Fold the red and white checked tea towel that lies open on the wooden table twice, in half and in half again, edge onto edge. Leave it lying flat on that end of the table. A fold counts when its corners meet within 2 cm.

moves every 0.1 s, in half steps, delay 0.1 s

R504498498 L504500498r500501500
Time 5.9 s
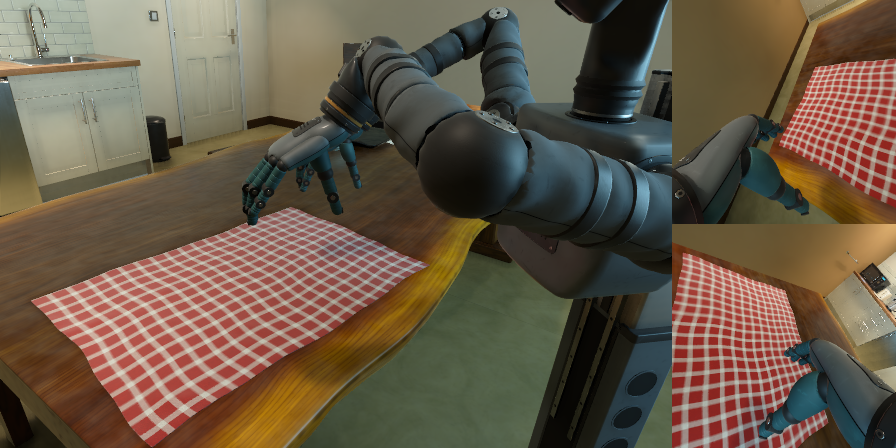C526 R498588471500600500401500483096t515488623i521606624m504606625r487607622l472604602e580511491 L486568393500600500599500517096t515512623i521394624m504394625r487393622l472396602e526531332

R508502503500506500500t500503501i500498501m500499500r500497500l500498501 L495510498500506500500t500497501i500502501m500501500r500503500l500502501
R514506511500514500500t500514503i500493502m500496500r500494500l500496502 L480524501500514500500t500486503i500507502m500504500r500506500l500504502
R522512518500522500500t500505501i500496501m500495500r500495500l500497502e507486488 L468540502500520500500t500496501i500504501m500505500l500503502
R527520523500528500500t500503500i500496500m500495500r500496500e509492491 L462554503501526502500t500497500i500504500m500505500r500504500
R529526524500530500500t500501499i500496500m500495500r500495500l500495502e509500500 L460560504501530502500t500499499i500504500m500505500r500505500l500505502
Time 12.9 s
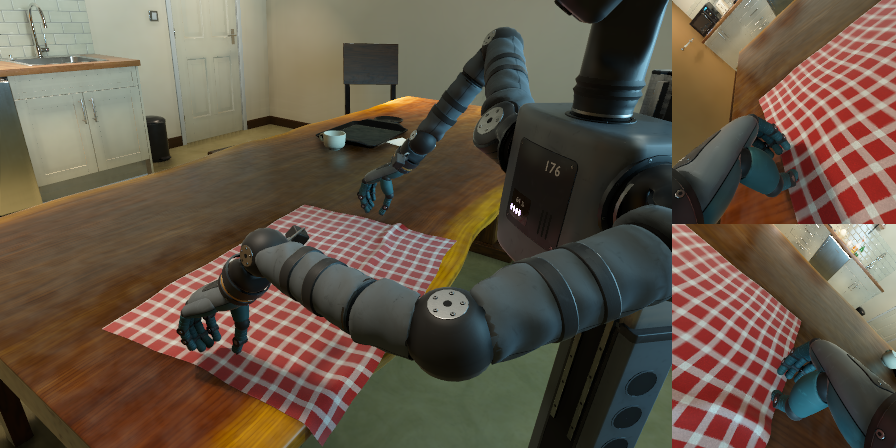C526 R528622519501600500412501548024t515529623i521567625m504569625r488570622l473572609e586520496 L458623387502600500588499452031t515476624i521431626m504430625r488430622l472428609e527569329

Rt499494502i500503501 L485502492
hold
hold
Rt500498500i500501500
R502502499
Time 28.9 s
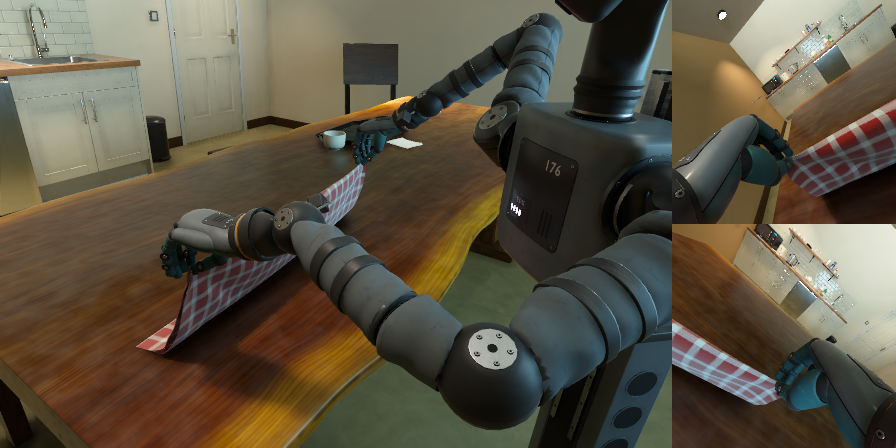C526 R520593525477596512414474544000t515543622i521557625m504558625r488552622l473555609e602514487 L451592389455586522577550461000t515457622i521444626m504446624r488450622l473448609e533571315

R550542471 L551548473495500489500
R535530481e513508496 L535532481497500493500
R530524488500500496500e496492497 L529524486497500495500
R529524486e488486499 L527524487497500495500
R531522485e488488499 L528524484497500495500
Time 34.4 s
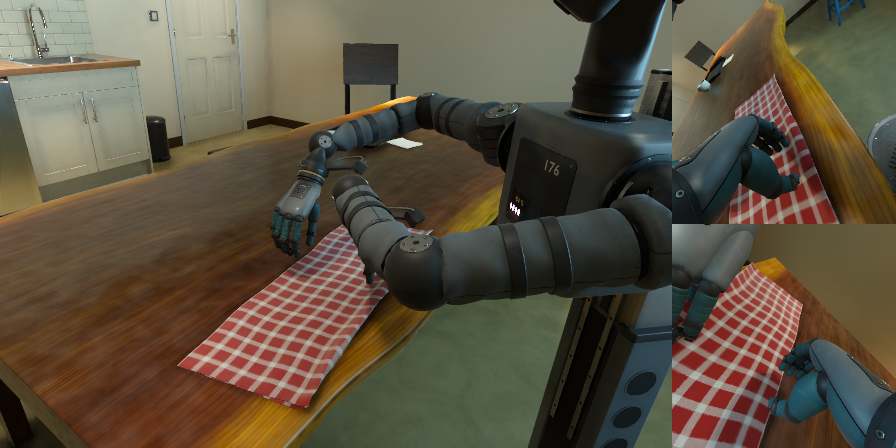C526 R483619460500600500453500412041t515519624i521575626m504575625r488575622l472577610e554554501 L521619437500600500457500410041t515481625i521426626m504425625r488425622l472423609e525568352

hold
L501500497501500502500
hold
hold
hold
R503502496 L504500498
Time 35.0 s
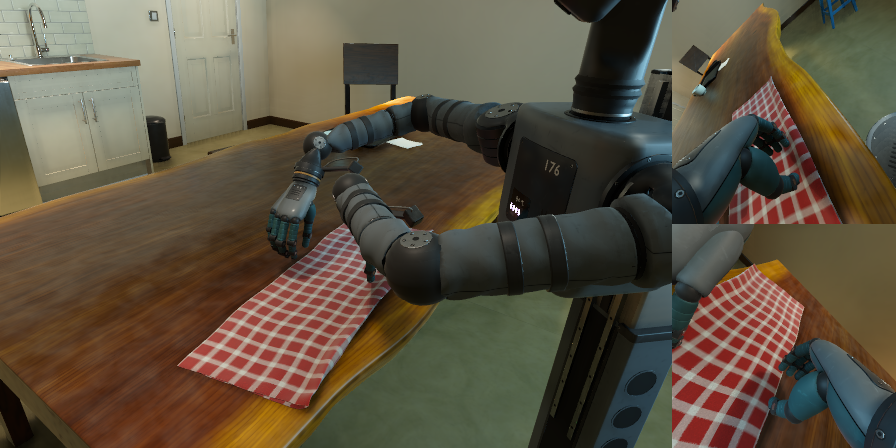C526 R482620459500600500454500411041t515519624i521575626m504575625r488575622l472577610e551555501 L522620438500600500455500411041t515481625i521426626m504425625r488425622l472423609e525568355

R505516491 L503514496
R509530487 L502530495500502500500
R507536488 L500538496
R505536491500502500500 L503538496e504514509
R505530496 L503530496
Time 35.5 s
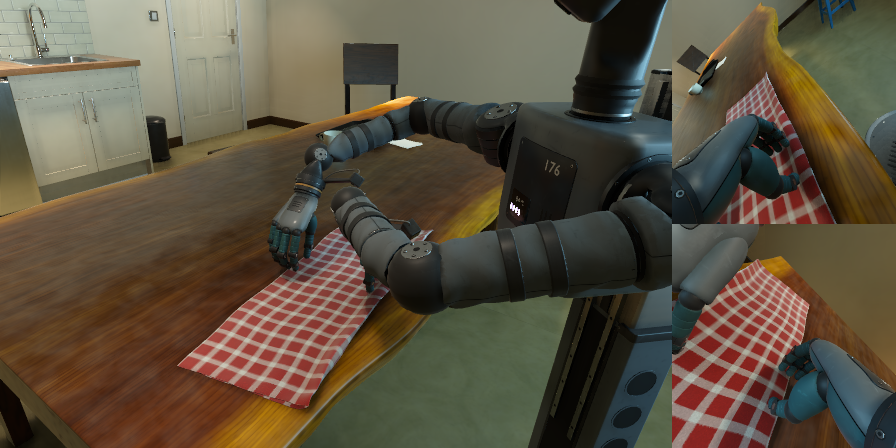C526 R483626457500600500454500411041t515519624i521575626m504575625r488575622l472577610e550556500 L522626438500600500454500411041t515481625i521426626m504425625r488425622l472423609e526572355

R504520498 L504520498
R504510498 L504510498
hold
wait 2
R502502499 L501502497
R502504499t500502500i500498500m500498500r500498500 L502504499t500498500i500502500m500502500r500502500l500501500
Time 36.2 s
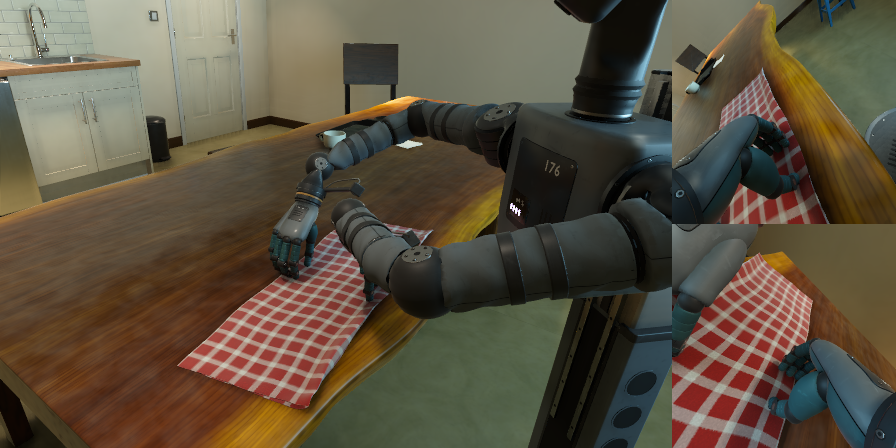C526 R483630457500600500453500412041t515519624i521575626m504574625r488575622l472577610e549558500 L522630438500600500454500411041t515481625i521426626m504425625r488425622l472423609e527573356

R504506498t500505500i500495500m500495500r500495500l500496500 L502506499m500501500r500507500l500506500
R502508499i500495500r500495500 L501508497t501491498i500505499m500502499l500507500
Rt500505500 Lt501485497i500508499m500504499r500505500
Rt500507499i500497499m500499500r500495500l500494500 L501508497t501483496i500509498m500504499
Rt501513498i500494499m500498500r500495500 Lt501487497m500504499r500502500l500502500
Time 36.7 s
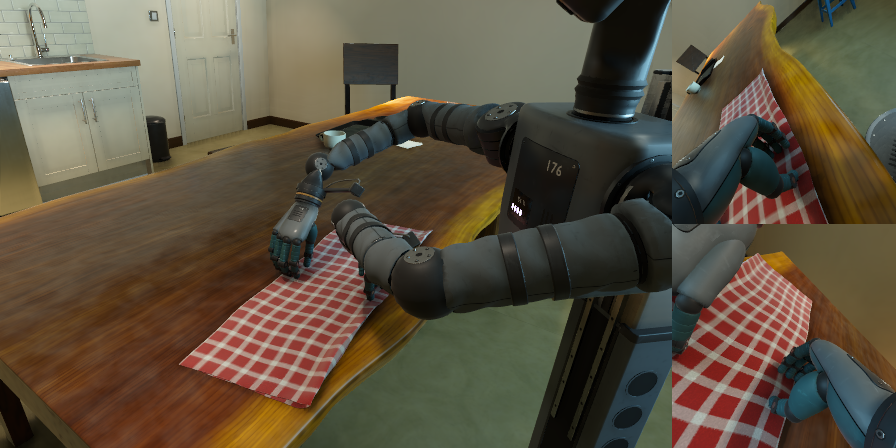C526 R483630457500600500453500412034t515521625i521570626m504570625r488570622l472573610e549558499 L522631438500600500454500411031t515474623i521429625m504428625r488431622l472429609e527574356

Rt501518496i499492498m500497499l500495500 Lt501491498i500508499m500504500r500503500l500503500
Ri499493498m500496499r500497500 Lm500503500
R504506500t501511497i500494499m500496500r500497500l501497500 L503508496t501495499i500506499m500503500r500503500l500503500
R505506502l501497500 Lt501496500i499506499m500503500r500503500l500503500
Ri500495500m500498501r500498500l500497500 L502506495t501496500i499506499m500503500
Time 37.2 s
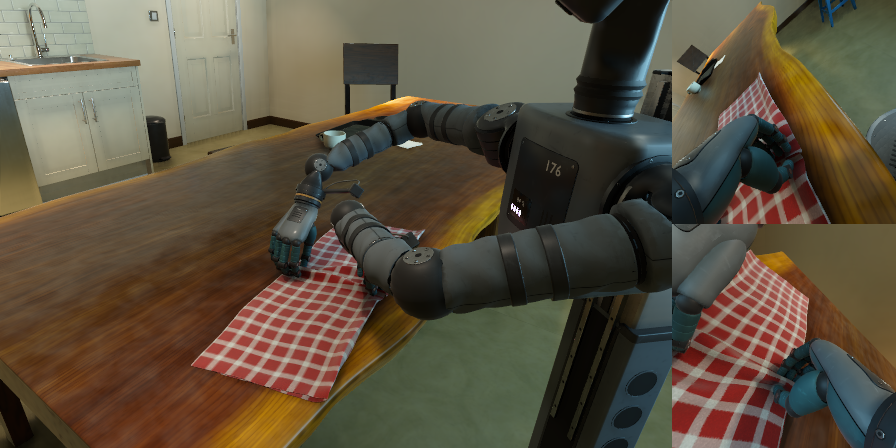C526 R483631456500600500454500411012t516537621i521563624m504566623r488564622l472567610e549558499 L522631438500600501454501411013t515462621i521435624m504433624r488435622l472433609e527574356

R505508502t500505499i500495499m500498500r500497500l500497500 Lt501496500m500503500r500502500l500502500
Ri500494499m500497500 L502508495t501496499i500506499m500503500r500503500l500503500
Rt500506499r500497500l500498500 Lt501496499i500505499m500503499l500503500
Rm500497500l500498500 Lt501496499m500503499r500503500
Rt500507498i499494498r500498500 Li500504499l500502500
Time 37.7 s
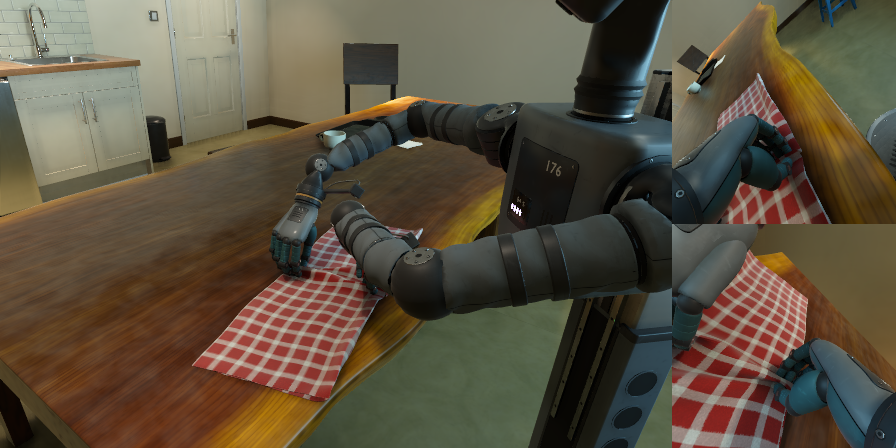C526 R483631456499600499453499412009t516538622i521561624m504563624r488561622l472563610e549558499 L522631438500600501454501411005t515459620i520440624m504437624r488439622l472437609e527574356

Rm500497500l500498500 Lm500502500
Rt500508498i500493499r500498500 Lt501496499i500505499r500502500
Ri500494499 Lm500502500l500501500
Ri500493499
R505508502t501509497i499493498m500497500r500498500l500498500 Lt502495499i500505499l500501500
R505506502 L503506496i500505499r500502500e504510503
Ri500492498 L503504496m500502500l501501500e506514504
R504504503m500497500 L505502496t501494498i500506498l501502500e505512502
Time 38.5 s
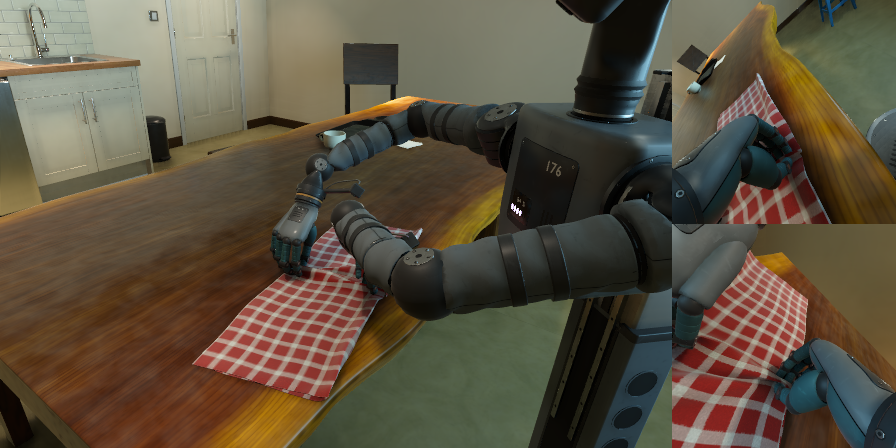C526 R483631456499600499453499412005t515539622i520560625m504560624r488557622l472559610e549558499 L522631438500600501454501411002t515458621i521441624m504440624r488441622l472440609e527575356

Rr500499499 Li500506498r500502499
R505502502t502509497r500498499l500499500 L505502496t501493498m500502500
R505500502i499493498m500497500 L503500496
R503498501t502510497m500497499l500498500 L504498498r500501500
R502494499i499493498r500499500 L505494497i500507498m500502499r500502500l500501500
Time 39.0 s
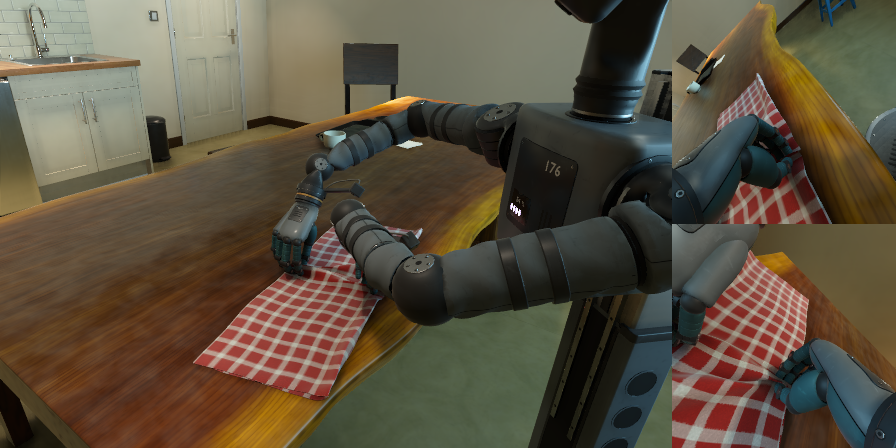C526 R483631457500600500453500412003t515539622i521558625m504559624r488555621l472558610e549558500 L522631438500600500454500411001t515458621i521442624m504442624r488443622l473442609e528576356

R502488499 L505490497
R501472502t502510497i500493498m500498500r500499500 L504474498t501492497m500502499
R502452504i500492497l500499500 L504454498500502500500l500501500
R503432507502500499500m500497500r500499500 L505432497m500502500e487460500
R505414511t501510496i499491497r500498500l500498500 L505416497501502497500e486452498
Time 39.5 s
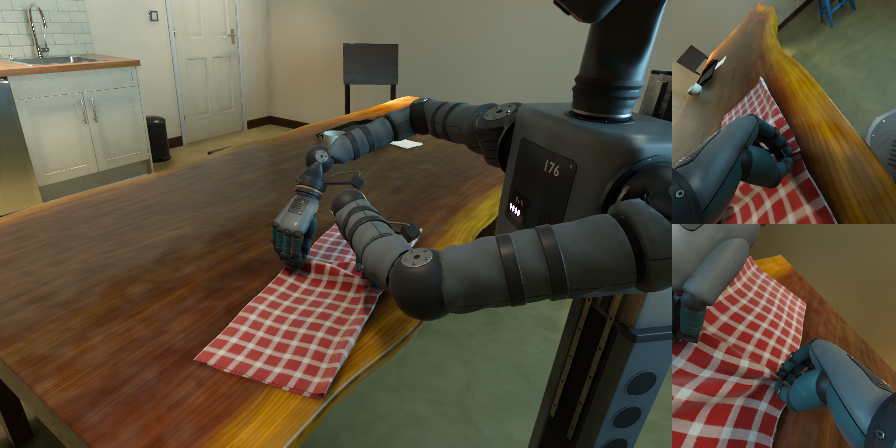C526 R483625457500600500454500411001t515541622i521557625m504557624r488554621l472556610e551556500 L522625438500600500453500411001t515458622i521442625m504442624r487444622l473443609e526573355

R507402514 L505404502510502493500e488454493
R509398518498502501500m501497499 L508400507521502488500i499507498m500503499r500502500e489454486
R511396523496504502500t501511496 L510400511524502486500l500501500e489448487
R513396527 L511402517524504486500t502491497e494446492
R514396529496502502500m500497499 L514404524526504485500i500508498e496448502
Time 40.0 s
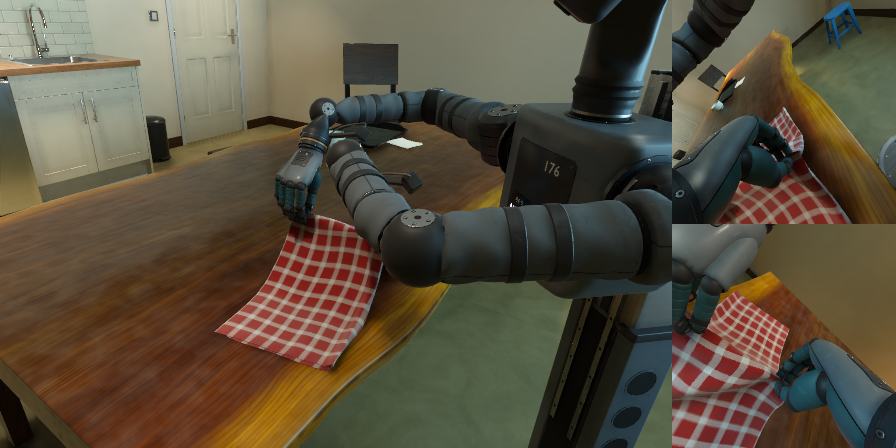C526 R485599462500600499452499412001t516541622i521557625m504556624r488552621l472554610e557551503 L523599440507599513453515413000t515458622i520443625m504443624r487445622l473444609e523559351

R514398529496502502500r500499500e503490501 L515404526526502485500e500452504
R515400531498502501500i500490497e499496498 L515404526526502485500m501503499r500502499e500468509
R515402531498504501500e494500496 L514406524525502483500t502490496i500508497l500501500e502478513
R515404531498504501500m500497499 L514412524527502482500e502486517
R517408530498502501500t501512496r500499500l501499500 L514416524528502484500m500503499e502494517
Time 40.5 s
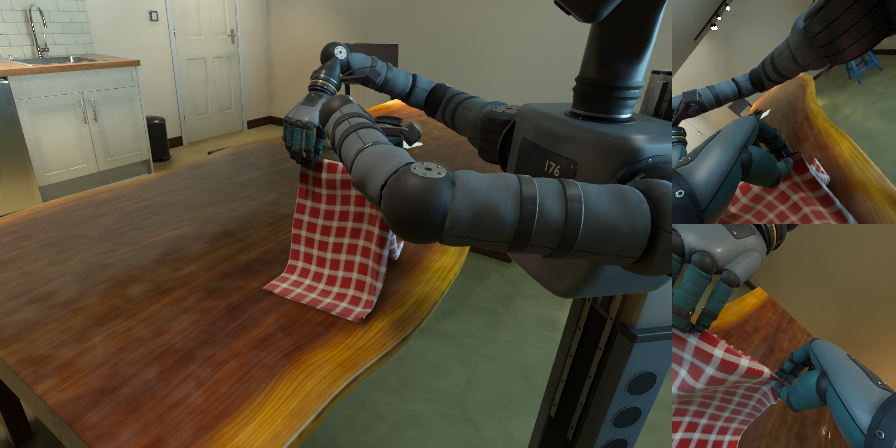C526 R489572470498600497450496413001t516541623i521557626m504556625r488552622l472554610e559549503 L526572448521591536454541421000t515458622i521443625m504443624r487446622l473445609e522547352

R515420526498502501500 L513426523526502485500e503494514
R514432524m500496499 L511436519523502487500e502498519
R511444519i499490496r500499500 L510450515517502489500e502504523
R509456514500502500500 L510462511514502491500e502506521
R506474508t501513495l500499500 L507478505
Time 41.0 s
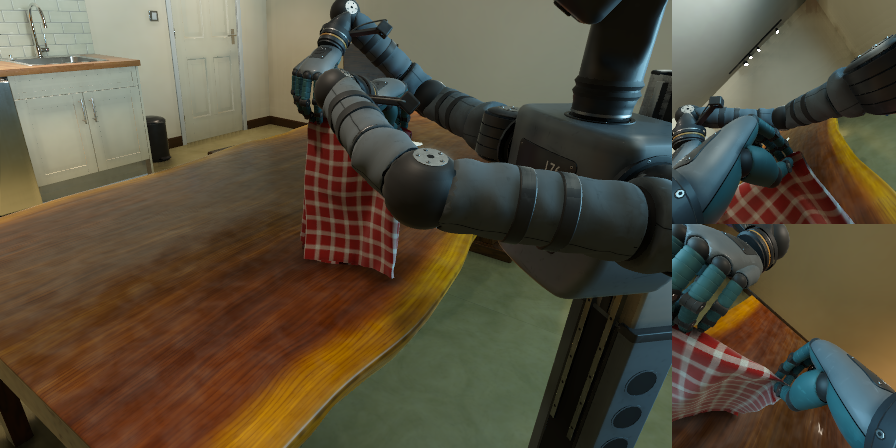C526 R492552478497600495449494414001t516541623i522557626m504555625r487551622l473553610e552547501 L529552455533578554460563434000t515458622i521443625m504443625r487446622l473446609e523545355

R505490502500500500500 L505494502504500498500
L504500498
hold
hold
hold
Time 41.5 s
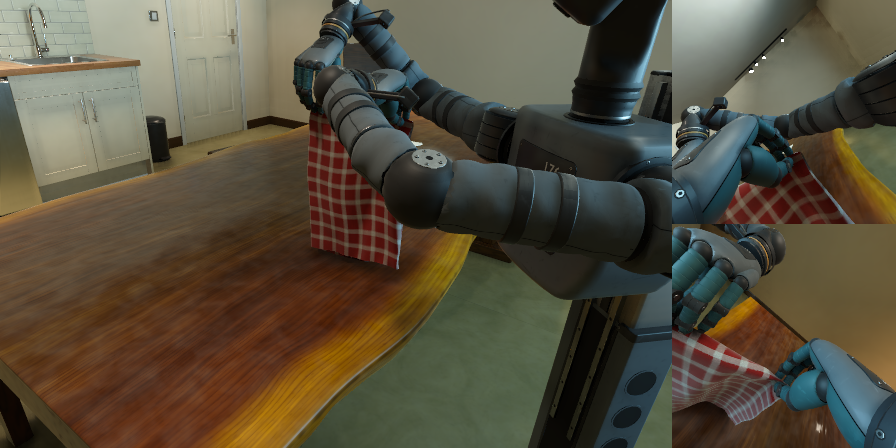C526 R492549479497600495448494415001t516541623i522557626m504555625r487551622l473552610e550546500 L529549457535575556461566436000t515458622i521443625m504443625r487446622l473446609e523546356

hold
hold
hold
hold
hold
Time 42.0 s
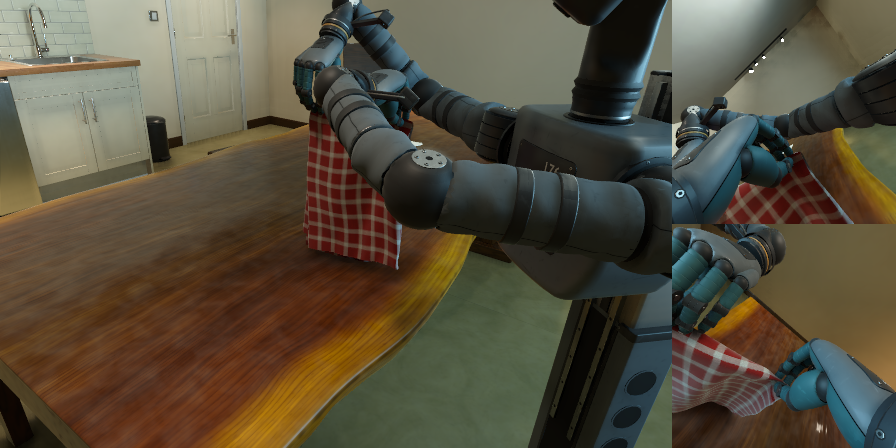C526 R492549479497600495448494415001t516541623i522557626m504555625r487551622l473552610e550546500 L529549457535575556461566436000t515458622i521443625m504443625r487446622l473446609e523546356

Rr500499500
hold
hold
hold
hold
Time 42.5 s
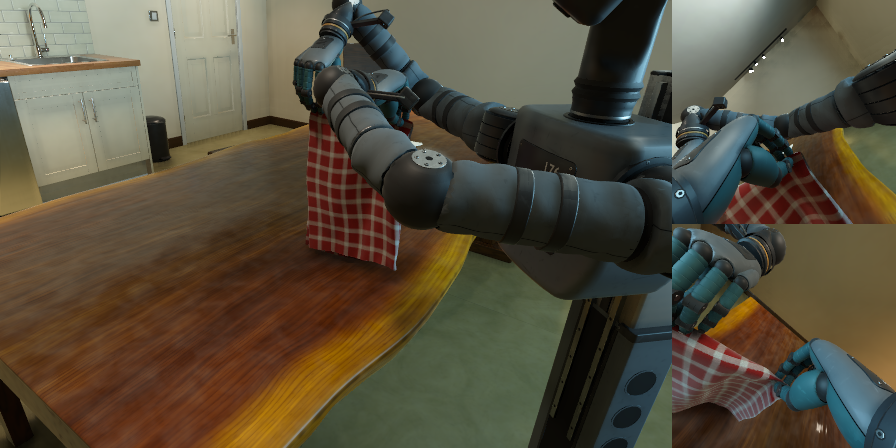C526 R492549479497600495448494415001t516541623i522557626m504555625r487551622l473552610e550546500 L529549457535575556461566436000t515458622i521443625m504443625r487446622l473446609e523546356

hold
hold
hold
hold
hold
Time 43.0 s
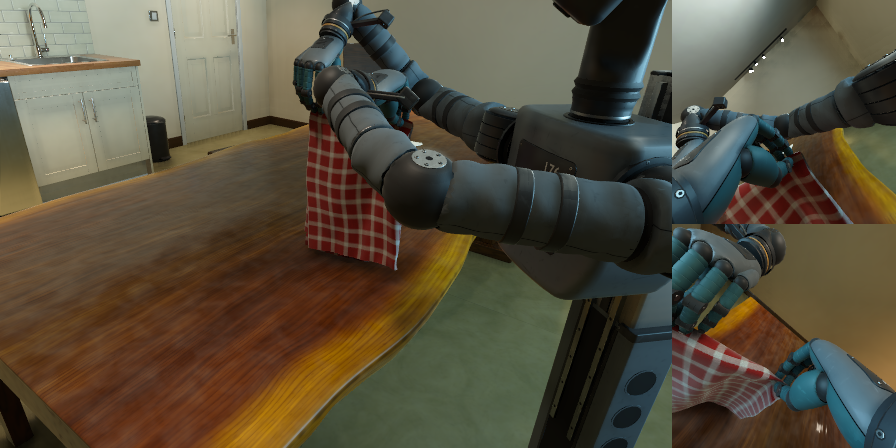C526 R492549479497600495448494415001t516541623i522557626m504555625r487551622l473552610e550546500 L529549457535575556461566436000t515458622i521443625m504443625r487446622l473446609e523546356

hold
hold
hold
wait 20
R495516485 L497516484498498501500
R486534471498502501500 L489534468495496504500
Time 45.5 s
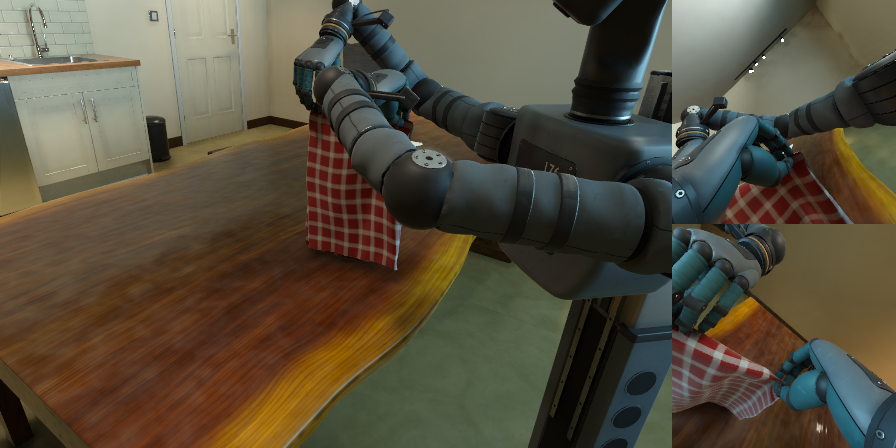C526 R492549479497600495448494415001t516541623i522557626m504555625r487551622l473552610e550546500 L529549457535575556461566436000t515458622i521443625m504443625r487446622l473446609e523546356

R474542455498506501500 L477540449492494506500
R464538440498508501500 L466538434490494507500
R456528423499508503500 L460528422486494507500e499490447
R453518416499508503500 L455516417484492508500e502486448
R452518414498508501500 L454514415482492509500e505498451
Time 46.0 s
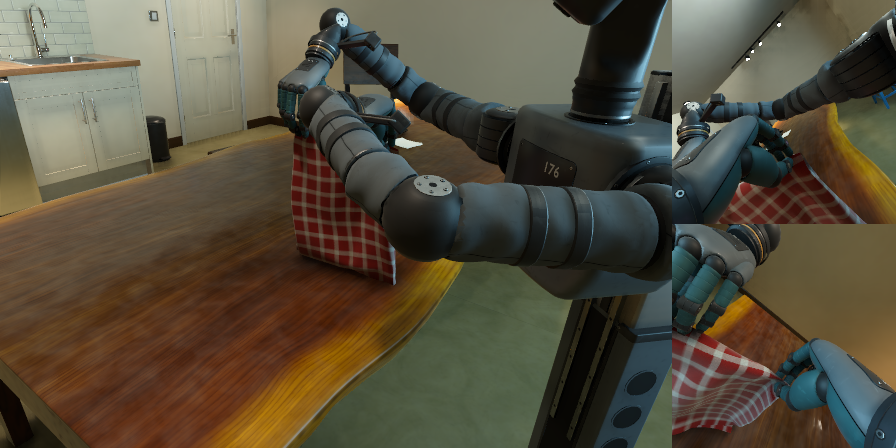C526 R484559465496600494444493417001t516541623i522557626m504555625r487551622l473552610e550548500 L521559442528581551462559429000t515458622i521443625m504443625r487446622l473446609e522548343

R450522415498508501500 L455522417484494508500e506500457
R453536421499508503500 L459536424484494508500t501489496
R459552429499506503500 L461552430486494507500
R464564435499506503500 L467564436486494507500
R466572439499506503500 L469570440487494506500
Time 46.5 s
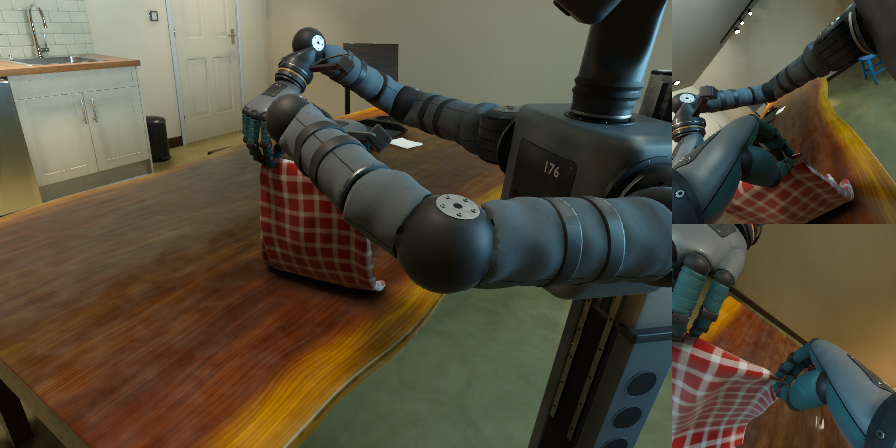C526 R470568443496600494439492421001t516541623i522557626m504555625r487551622l473552610e538550494 L508568420519590541463545418000t515458622i521443625m504443625r487446622l473446609e524549330

R468576442498506501500 L470576443487494504500
R468576444500506500500 L470578443487494506500r500502500e507518479
R468574442501506502500 L469574441487494506500
R467568441499506503500 L469568441487494506500
R471554450499504503500e466550458 L474556450489496505500
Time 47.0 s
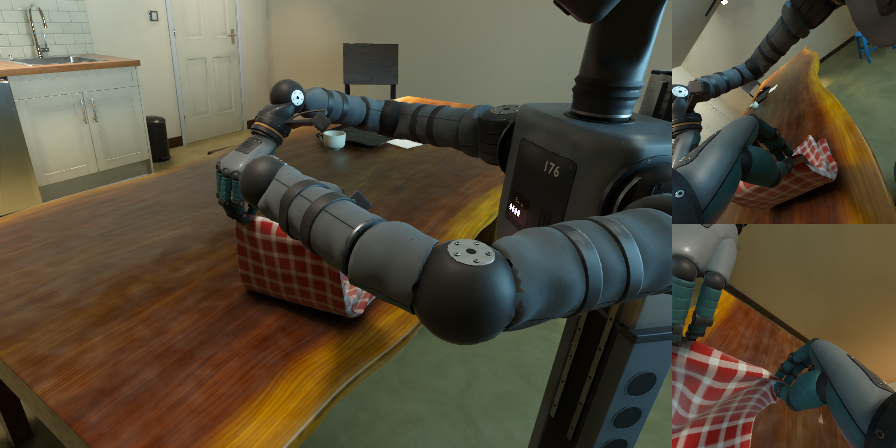C526 R462587428495600494435492424000t516541623i522557626m504555625r487551622l473552610e529557488 L499587405512594531466534412000t515458622i521443625m504443625r487446622l473446609e526555322

R479540461499504503500e474580450 L479544461490496503500r501502499
R482536467501506502500e480576450 L483538466490496503500
R478542464500506500500e481558447 L482540462491496504500
R471552450501506502500e476550436 L473552449489496505500
R465562437501506502500e476546427 L466564439487494504500
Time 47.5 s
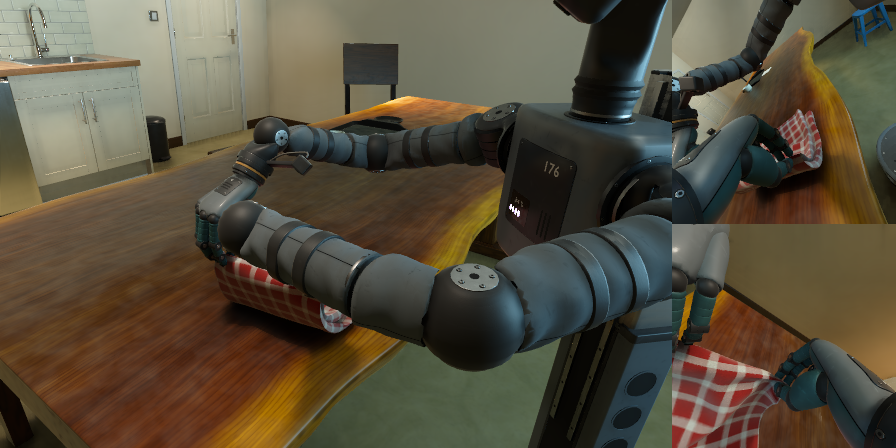C526 R453602415494600493431491428001t516541623i522557626m504555625r487551622l473552610e523573475 L491602392507597522469523408000t515459622i521443625m504443625r487446622l473446609e528558320

R461564432499506503500 L463566433485494505500
R461560432499506503500 L463562433485494505500
R462552436501506502500 L465556437485494505500
R466544439501506502500 L467548441487494504500
R469536446499506503500 L471540445487494504500
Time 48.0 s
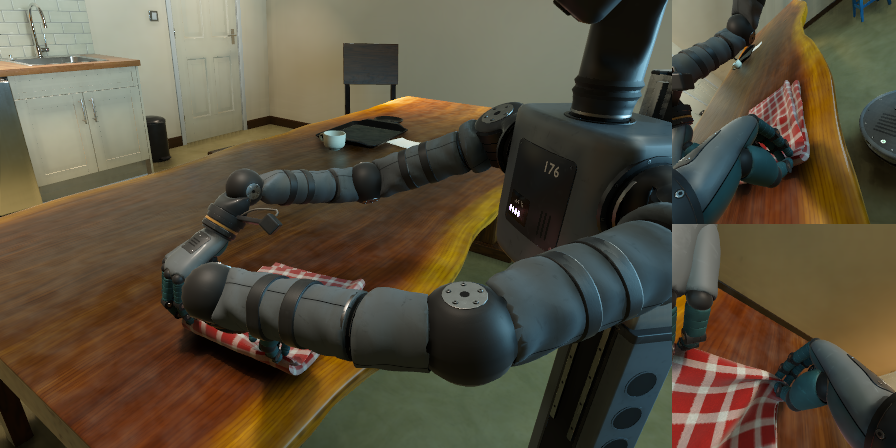C526 R443620397494600493427491432001t516541623i522557626m504555625r487551622l473552610e516581455 L480619374503600509473510404000t515459622i521444625m504443625r487445623l473446609e528563322

R474528455499506503500 L478530455488496503500
R482518467 L483522466490496503500
R490512478 L490514476
R496504491499502503500 L498506487
hold
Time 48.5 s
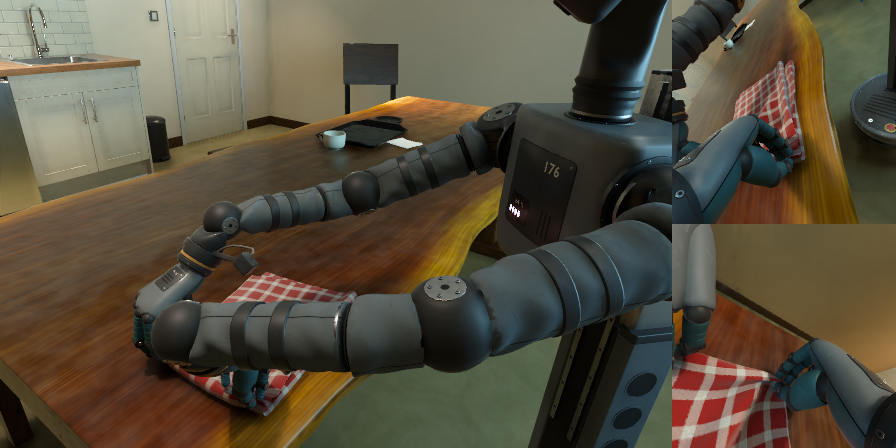C526 R436627385493600494425491434001t516540623i522557626m504556625r487551622l473552610e513580440 L473627362501600501477501403000t515459623i521444625m504443625r487445623l473446609e526565328

hold
R500498500 L504500498498498501500
R498498496t501510496i499492497m500497498r500501500l500502500 L502500495498496501500t501492497i500506498m500503499r500501499l500499500
R497496493500502500500t500499500i499500499m500504500r500508500l499508500 L499498489498494501500t501503500i500498500m500496500r500494499l500494500
R495496489t499496501i499502500m500503500 L497498486500494500500t500507501i500497500m500497500r500495499l499492500
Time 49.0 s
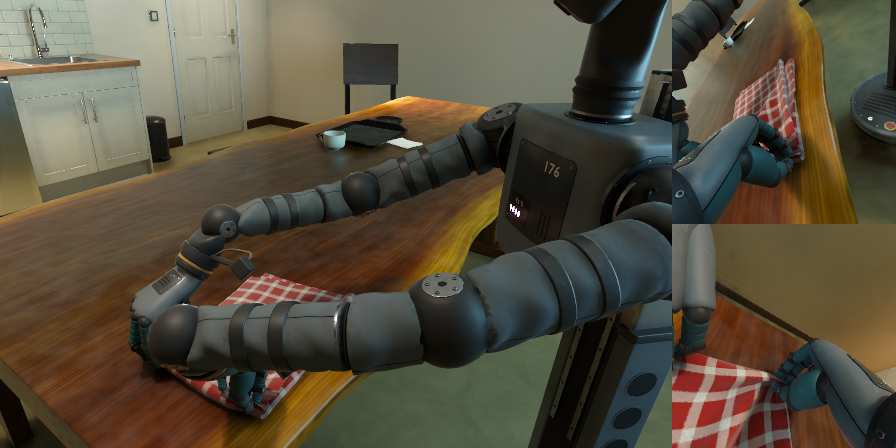C526 R435628384492599493425490435001t516540623i522557626m504556625r487551622l473552610e513580438 L472627361500600500478500402001t515459623i521444625m504443625r487445623l473445609e526565329

R492496484500504500500t499489501i500508500m500508500r501507499l499512500 L494498483500492500500t500513501i500490500m500492500r501492499l498488500
R491494478t500493501i500504500m500503500r500505500l501505500 L491496482501490502500t500508502i500495501m500497501r500497500l500495500
R494488478500502500500t500489500i500507500m500506500r500508500l501507500 L493488481501490502500t500509501i500492500m500494500r500493500l501493500
R497478484499502503500t500489500i500510500m500509500r500513500l501509500 L497478486498492501500t500509500i500491500m500491500r500490500l501491500
R502462495t500491500m500509500r500510500l500509500 L505464496498494501500t500508500
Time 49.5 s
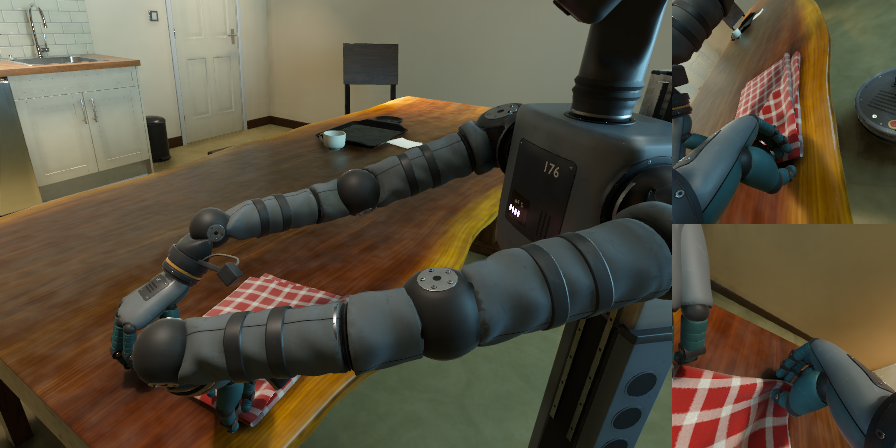C526 R432627379493600494423490437018t515530624i521563625m504563625r488562622l473564610e511575430 L469627356500600501486501401020t515470624i521436625m504436625r487436622l472434609e525565331

R506450508500500500500t500501500i500501500m500501500r500502500l500502500 L511452508500494500500t500501500i500499500m500499500r500499500l500499500
R515450531t501500500i500501500m500501500r500501500l500502500 L519448526500492500500t500502500i500499500m500499500r500499500l500499500e514470451
R521454548502500499500 L529452541500490500500e516468450
R525462566t500500501i500499500m500501500r500500499l500501500e506514557 L536462556500486500500t500502500
R530474581501498497500t500501500m500499500r500499500e515520564 L543476575500482500500
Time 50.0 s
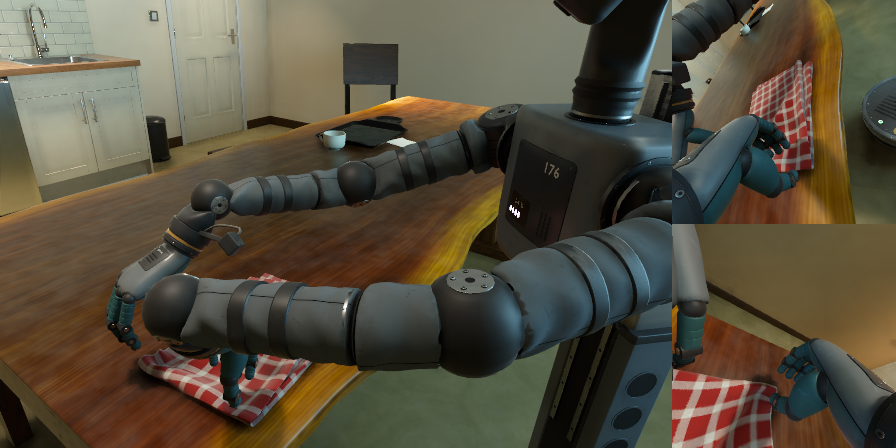C526 R432616382492599494423490437030t515524624i521570626m504570625r488570622l473572610e510575439 L470616359500600500492500400033t515477624i521429625m504430625r488429622l472427610e528558318

R533484595i500499500m500499500r500497500l500497500 L548486586500480500500t500499500i500501500m500501500
R534492601503498496500t500508498i500496499m500497499 L552492588500478500500r500501500
R535496601502496495500t500503500i500497500m500496500r500497500l500497500 L552494588503476501500i499500500l500501500
R534498597t500503500i500498500m500499500 L552498588503476501500t501494499i500502500m500501500
R534498597501498497500t500498501m500500501l500498500 L549498587500478500500t500499500i500501500r500501500
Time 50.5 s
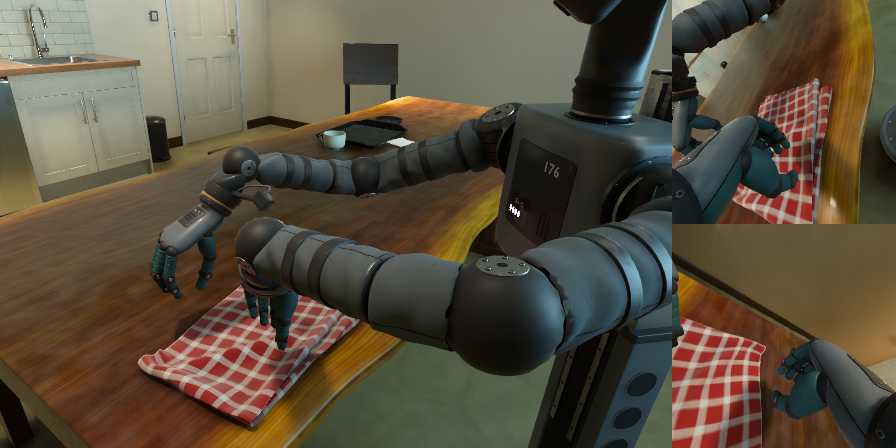C526 R441611410494600496424493436023t515529624i521567625m504567625r488568621l472570610e517579461 L483611383499600499513499401033t515477624i521429625m504429625r488428622l472426610e530552314

R535498599503498496500t499500500i500499500m500500501r500498500l500497499 L549498587500478500500t501494499i500503499m500502499e482458545
R531498596503498496500t500505499i500497500m500498500r500496500l500496499 L550500585502474499500t500502501i500501500m500501500r500501500l500501500
R531500592503496496500t500503500i500496500m500495500 L548502581502472499500
R532504589503496496500t500503499i500499499m500498499r500497500l500497500 L547508579500470500500t500502501i500498501m500499501e484476568
R531508587503496496500t500501501i500497500m500496500r500498500 L546514577500468500500t500501500i500500501m500500501e483510566
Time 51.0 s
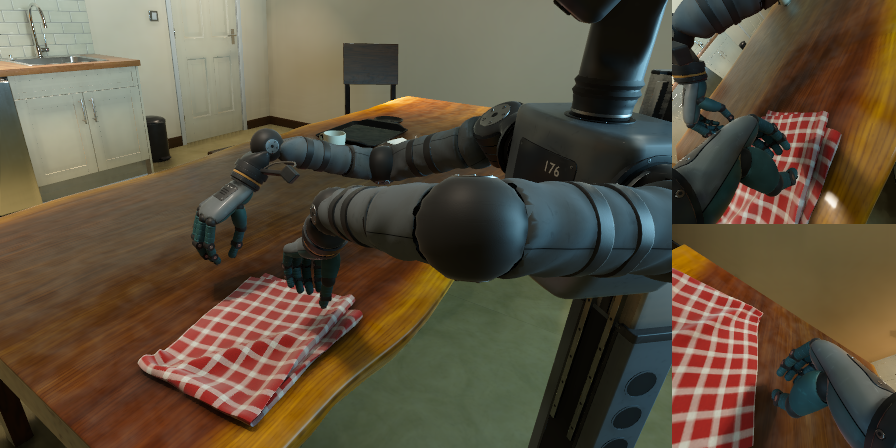C526 R449611437496600497425495434018t515531624i521564625m504565626r488563622l472565609e528578478 L496612407499600499535499406029t515475624i521431625m504431625r488430621l472428610e526539327

R529510582503498496500t500501500i500499500m500499500r500498500l500498500 L542518573502468499500r500501500l500501500
R523510571503498496500t500505499i500496500m500498500 L538518564502472499500i500501500m500501500e489538554
R520508559504498498500t500502500i500498500m500497500r500498500l500499500 L530516552503476501500e491554546
R517508545504498498500t500502500m500499500 L524512540501482502500e495552536
R512504530t500498501m500499500e502500504 L517508525500488500500e500540527
